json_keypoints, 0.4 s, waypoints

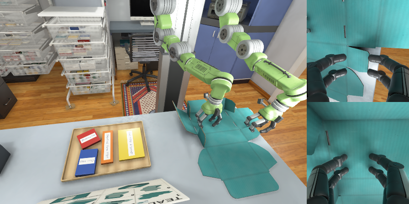R 568 -29 898, 1 0 -100, -2 100 0, 49, tips 18 -31 147, 18 34 147, -18 34 147, -18 -32 147. L 654 182 913, 0 -29 -96, -1 96 -29, 44, tips 18 28 131, 18 -32 131, -18 -32 131, -18 30 131. Base. Camera 1050 -425 1500, -74 16 -65, 17 98 5
{"right": {"points": [566.2, -29.7, 1017.7, 568.3, -63.7, 897.6, 566.9, 5.5, 897.9], "thumb": [18.1, -31.3, 146.7], "index": [18.4, 33.8, 146.5], "middle": [-18.4, 34.5, 146.9], "ring": [-18.4, -31.5, 146.7]}, "left": {"points": [653.9, 217.5, 1027.8, 653.8, 212.8, 903.7, 654.3, 151.8, 922.4], "thumb": [18.4, 28.2, 130.6], "index": [18.4, -31.6, 130.8], "middle": [-18.4, -31.9, 130.7], "ring": [-18.4, 29.7, 130.7]}, "base": [0.0, 0.0, 0.000]}

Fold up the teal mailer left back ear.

{"right": {"points": [563.9, -29.0, 998.8, 564.7, -76.1, 878.9, 563.3, 17.5, 878.7], "thumb": [18.1, -35.7, 146.9], "index": [18.4, 54.8, 148.0], "middle": [-18.4, 31.5, 146.9], "ring": [-18.4, -37.7, 148.8]}, "left": {"points": [655.9, 212.0, 997.7, 655.8, 208.8, 873.1, 656.7, 144.6, 892.9], "thumb": [18.4, 31.8, 130.9], "index": [18.4, -31.4, 130.8], "middle": [-18.4, -31.3, 131.0], "ring": [-18.4, 31.7, 130.7]}, "base": [0.0, 0.1, 0.001]}
